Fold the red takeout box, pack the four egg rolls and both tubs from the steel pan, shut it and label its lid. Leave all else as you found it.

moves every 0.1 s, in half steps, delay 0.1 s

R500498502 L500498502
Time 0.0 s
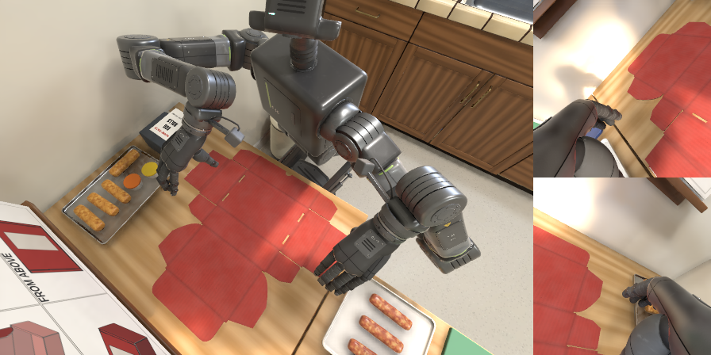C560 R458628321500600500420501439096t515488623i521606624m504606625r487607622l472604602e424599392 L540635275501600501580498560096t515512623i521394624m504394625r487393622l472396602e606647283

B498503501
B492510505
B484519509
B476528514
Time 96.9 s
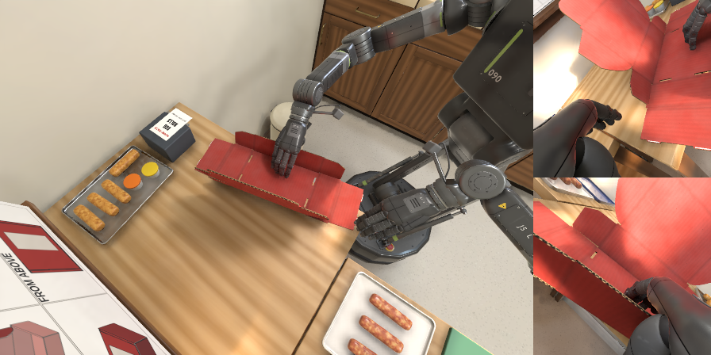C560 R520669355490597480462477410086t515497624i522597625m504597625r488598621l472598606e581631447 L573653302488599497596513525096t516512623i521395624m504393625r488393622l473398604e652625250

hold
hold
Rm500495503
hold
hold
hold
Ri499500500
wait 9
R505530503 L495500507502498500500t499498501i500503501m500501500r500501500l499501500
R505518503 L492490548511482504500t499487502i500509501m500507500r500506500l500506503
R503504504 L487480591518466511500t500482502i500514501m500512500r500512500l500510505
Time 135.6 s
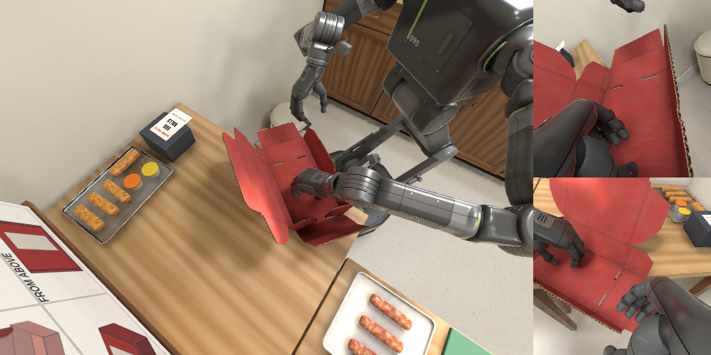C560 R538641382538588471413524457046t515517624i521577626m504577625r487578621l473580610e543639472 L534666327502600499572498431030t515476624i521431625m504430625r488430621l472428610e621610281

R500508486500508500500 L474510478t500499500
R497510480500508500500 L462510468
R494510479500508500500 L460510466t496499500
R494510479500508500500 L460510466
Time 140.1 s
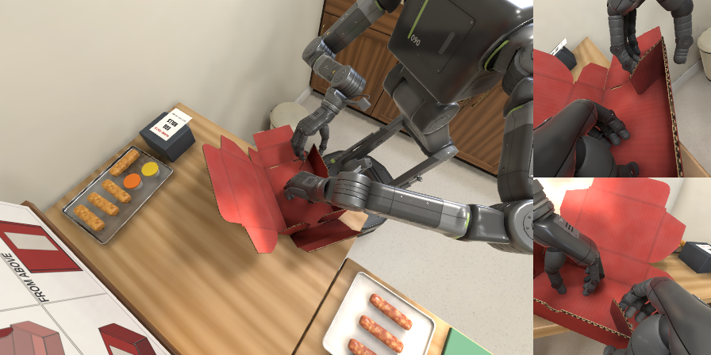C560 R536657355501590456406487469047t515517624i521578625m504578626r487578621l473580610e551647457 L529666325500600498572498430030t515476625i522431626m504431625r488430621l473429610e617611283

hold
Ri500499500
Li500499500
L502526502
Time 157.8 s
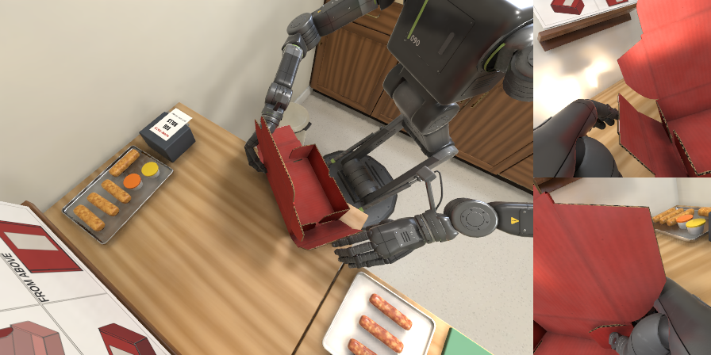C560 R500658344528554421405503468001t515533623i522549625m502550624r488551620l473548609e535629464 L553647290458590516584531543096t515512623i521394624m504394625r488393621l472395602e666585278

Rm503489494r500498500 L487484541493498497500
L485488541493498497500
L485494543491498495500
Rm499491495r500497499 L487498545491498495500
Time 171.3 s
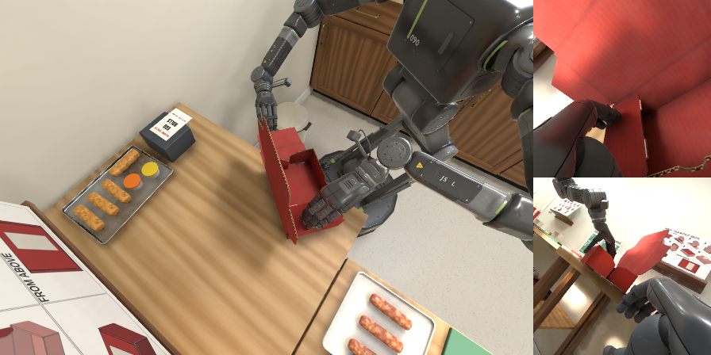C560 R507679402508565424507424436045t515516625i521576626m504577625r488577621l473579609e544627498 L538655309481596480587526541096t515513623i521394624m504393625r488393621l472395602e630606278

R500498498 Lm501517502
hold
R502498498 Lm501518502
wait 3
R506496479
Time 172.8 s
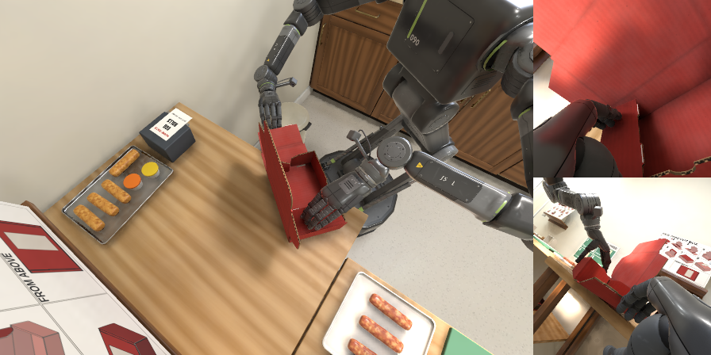C560 R510668392507562422506422438044t515517625i521576626m504574625r488577621l473579609e542625499 L539655309481596480587526542096t515512623i521394624m503396625r488393621l472395602e630606278

R506448475
R506450475 Lm503513502
R505452473m500502501
R506458466m500501501 Lm502512502
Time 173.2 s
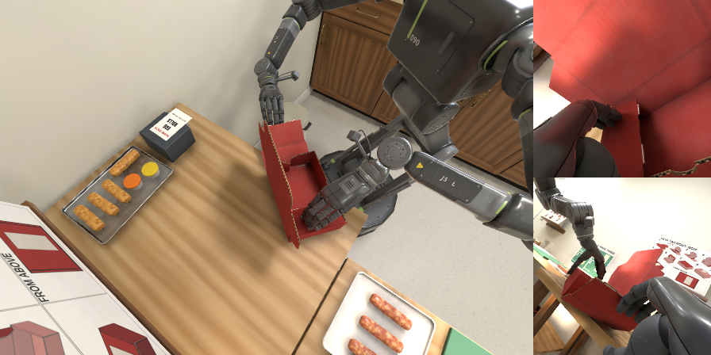C560 R511656386508562422506421439046t515517625i521576626m504579625r488577621l473579609e540620499 L539655309481596480587526542096t515512623i521394624m504396626r488393621l472395602e630606278

R509462460m500500501 Lm502511502
R511466456
R513468455m500499500 Lm502511502
R512474453504500501500 Lm502510502
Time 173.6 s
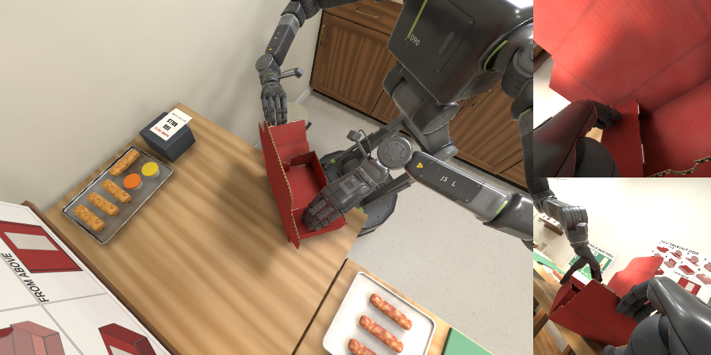C560 R513649379508562422506421439046t515517625i521576626m504579626r488577621l473579609e538618497 L539655309481596480587526542096t515512623i521394624m504396626r488393621l472395602e630606278

R512480451506500501500
R512482449509500503500m500499500
R512484449509500503500 Lm502509502
R509490448510500508500m500499499
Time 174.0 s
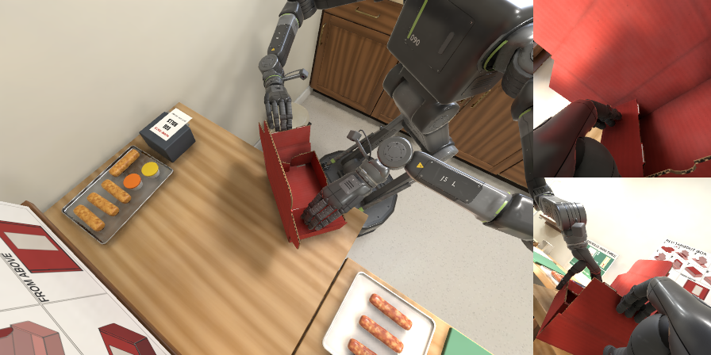C560 R516645369508565424507424436046t515517625i521576626m504578626r488577621l473579609e534615491 L539655309481596480587526542096t515512623i521394624m504396626r488393621l472395602e630606278

R509496448511502514500i500501499
R508498452513502518500 Lm501508502
R509498460517502517500i501502499
R508500466520504519500i501502500 Lm501507502
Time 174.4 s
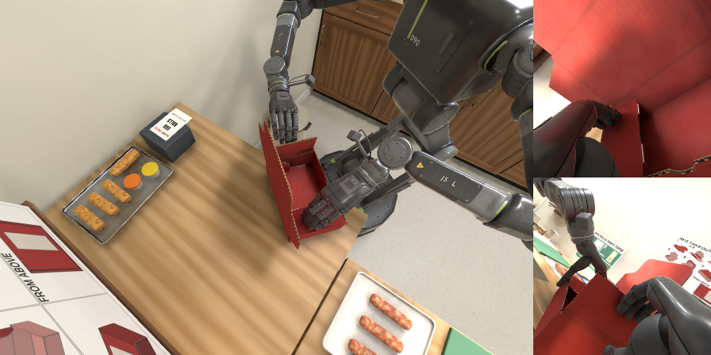C560 R518643359501571429513430430045t515517625i521576625m504577625r488577621l473579609e529610482 L539655309481596480587526542096t515512623i521394624m504395626r488393621l472395602e630606278

R509502470522504521500
R510508476522504523500i500504501 Lm502507502
R507516481523506525500
R504524487518506521500i500504501
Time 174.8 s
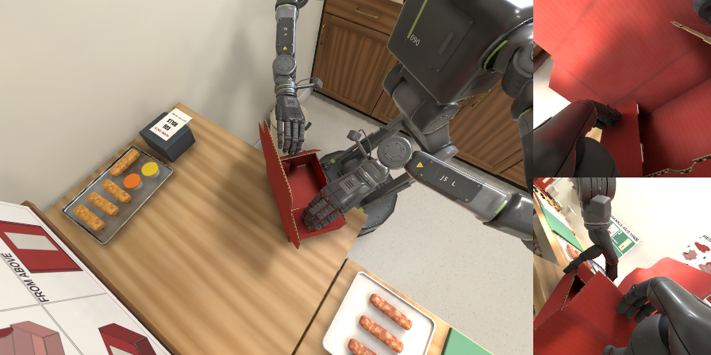C560 R519644353488580441520444420045t515517625i521575625m504577625r488577621l473579609e524597474 L539655309481596480587526542096t515512623i521394624m504395626r488393621l472395602e630606278

R501528494511504518500 Lm502506501
R497532496507500515500 Lm502506501
R496532499504498511500
R494532499503494506500i500496500
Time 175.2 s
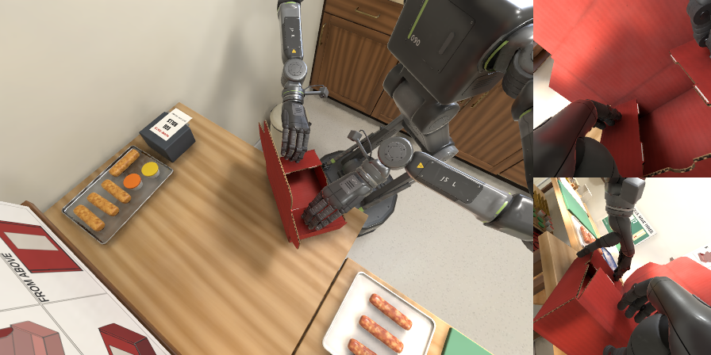C560 R520649351475582449525454415048t515517625i521581626m504577625r488577621l473579609e523592468 L539655309481596480587526541096t515512623i521394624m504395625r488393621l472395602e630606278

R491528497503492504500i500495500
R492518499i500494500 Lm502506502
Ri500494500
Ri500493500 Lm502505502
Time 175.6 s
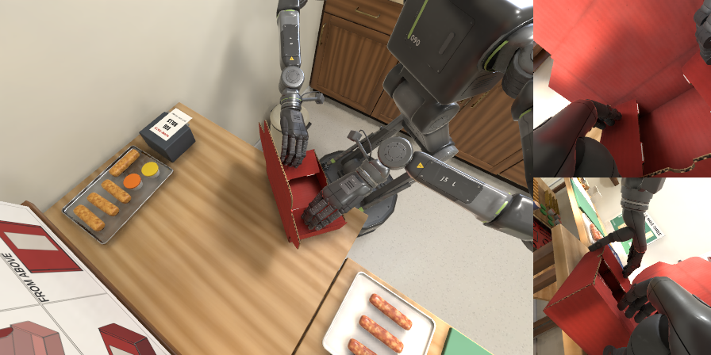C560 R519654351475582449530456415047t515517625i521581626m504577625r488577621l473579609e523595467 L539655309481596480587526542096t515512623i521394624m504394625r488393621l472395602e630606278

hold
R496504501i500493499
Ri500493499
Ri500493499
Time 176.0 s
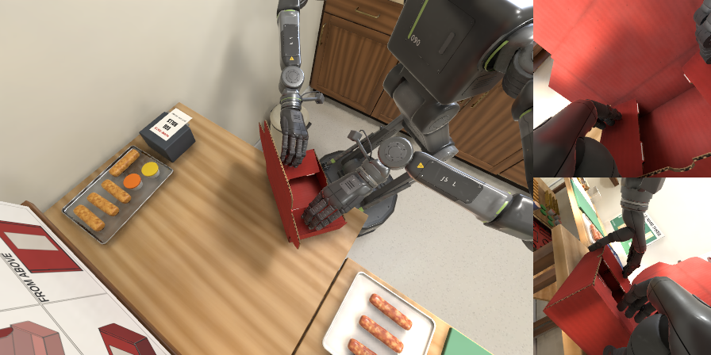C560 R519654351475582449530456415047t515517625i521579626m504577625r488577621l473579609e523595467 L539655309481596480587526542096t515512623i521394624m504394625r488393621l472395602e630606278

Ri500493499
hold
Ri500493499
Ri500493500
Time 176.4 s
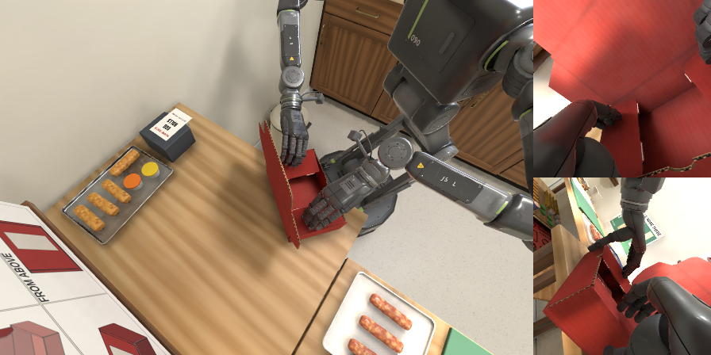C560 R519654351475582448530456415046t515517625i521578625m504577625r488577621l473579609e523595467 L539655309481596480587526542096t515512623i521394624m504394625r488393621l472395602e630606278

Lm501505502
Ri500493500
hold
hold
hold
Ri500492499
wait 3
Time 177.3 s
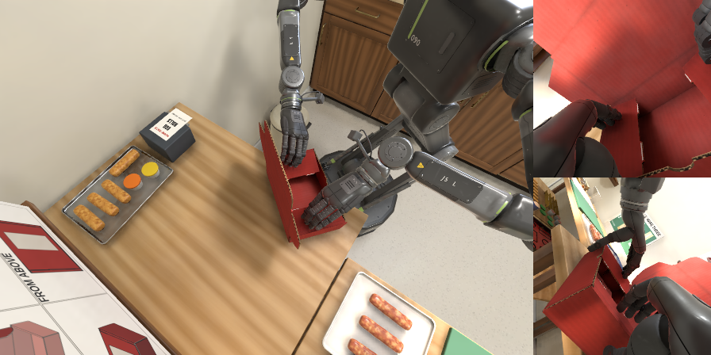C560 R519654351475582448530456415046t515517625i521577626m504577625r488577621l473579609e523595467 L539655309481596480587526541096t515512623i521394624m504394625r488393621l472395602e630606278

Lm502505501
hold
Ri499493498
hold
Rt500502500l500501500
R493506497505502507500t500506499i500499500m500496500r500495500l500497500 Lm501505502
R492510489509506517500i501501500
R489514486512508522500i501501501m500496501
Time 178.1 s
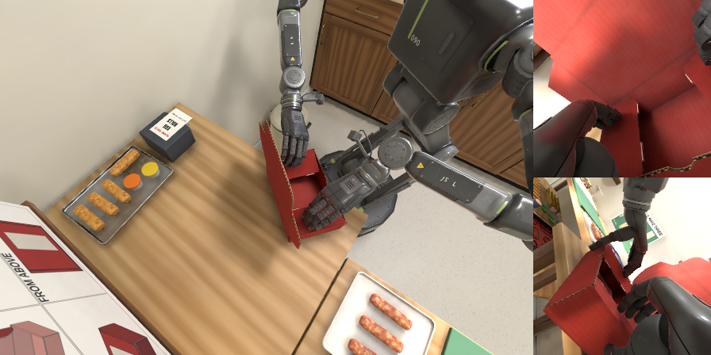C560 R519654350472582450531459414042t516520624i520578625m504575625r488575621l473578609e523594466 L539655309481596480587526542096t515512623i521394624m504394625r488393621l472395602e630606278

R490514488514510524500i500498500m500501500l500496500
R490516492516510522500t500505499i500494500m500500499
R489518494516512522500m500500499
R487520496517512517500
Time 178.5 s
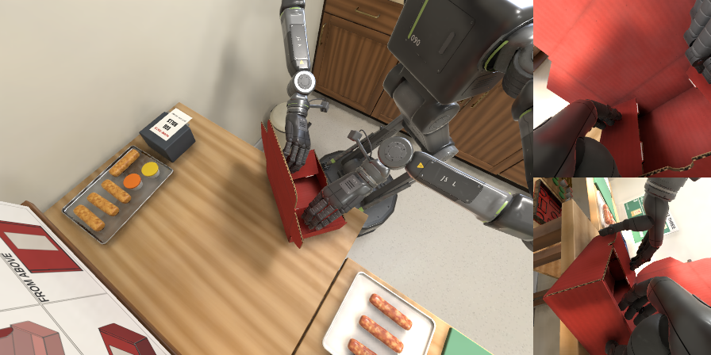C560 R517657348455580460531472409039t515523624i520580625m504574625r488572621l473574609e522586457 L539655309481596480587526541096t515512623i521394624m504393625r488393621l472395602e630606278

R489518498518512509500
R493520497519514505500t501503500e511468447
R495520497521516503500t501503500i500496500m500499500r500499500l500499500e513476447
R495516497516512501500t501504500e511482459
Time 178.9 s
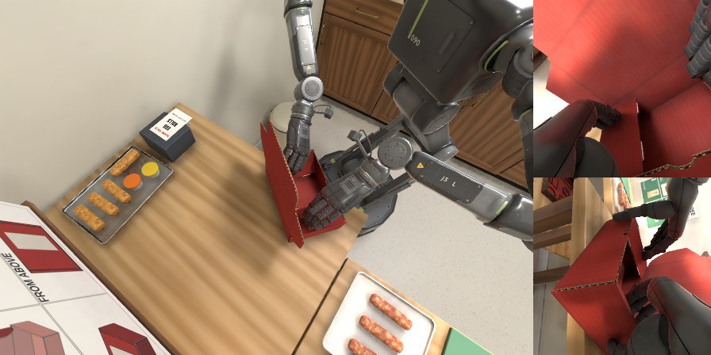C560 R516660348447581474524485404035t515525623i520577625m504574624r488572621l473574609e524578446 L539655309481596480587526541096t515512623i521394624m504393625r488393621l472395602e630606278

R498508498t501505499i500495500m500498500r500498500 Lm501506502
Rt501507499i500495500m500498500l500498500
Rt501508498i500495499m500497500r500498500
Rt501510498i500494499m500497500
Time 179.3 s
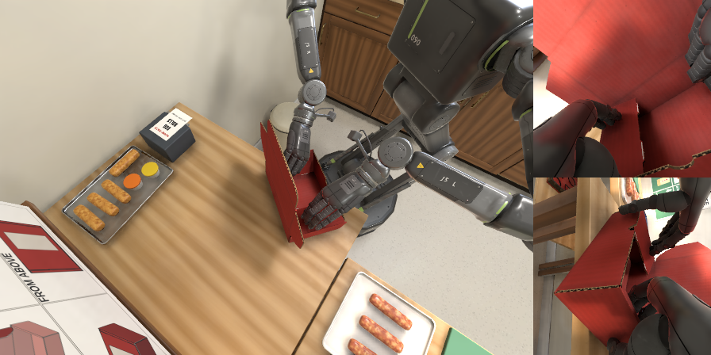C560 R515661348445581481520491403031t515527623i520574625m504572624r488570621l473572609e525576441 L539655309481596480587526541096t515512623i521394624m504393625r488393621l472395602e630606278

Ri500494499m500497500r500498500l500499500
Rt502507499i500496500m500499500l500499500
Rt502505499
Rt502503500i500499500m500501500
